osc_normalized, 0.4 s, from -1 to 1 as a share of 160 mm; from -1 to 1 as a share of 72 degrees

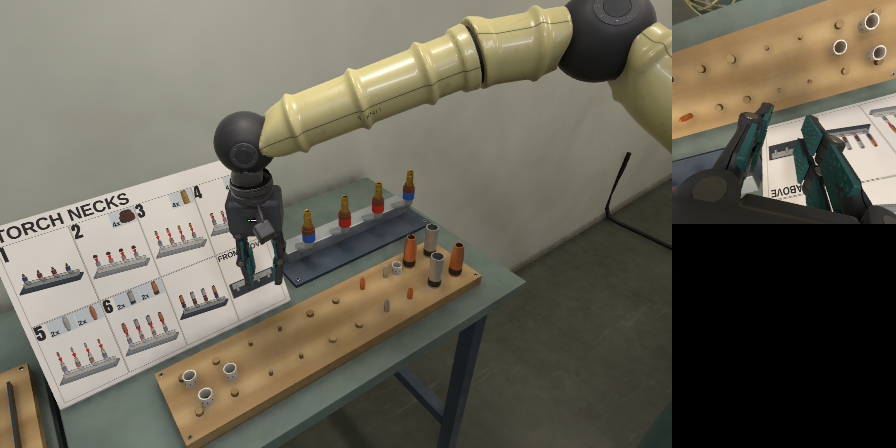R 662 353 126, 0 0 -100, 34 94 0, 36. Camera 55 452 643, 76 -29 -58, -37 -93 -2

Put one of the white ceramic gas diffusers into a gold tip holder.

[-0.347, 0.330, -0.205, 0.002, 0.006, 0.561, 0.36]
